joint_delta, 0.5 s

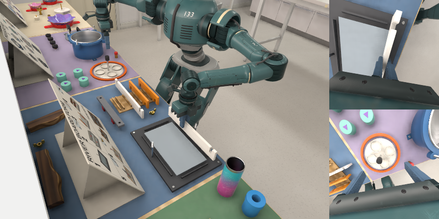R joints 90 84 -79 131 -83 98 -106, 317 -328 171, 0 0 -100, -44 -90 0, 110. L joints 89 66 -98 109 -93 81 -61, 424 316 69, 0 0 -100, -97 25 0, 10. Torso joints 356. Base. Camera 1016 705 733, -58 -49 -65, -67 74 5

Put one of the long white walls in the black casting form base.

L481503495496490478491491 B500500500
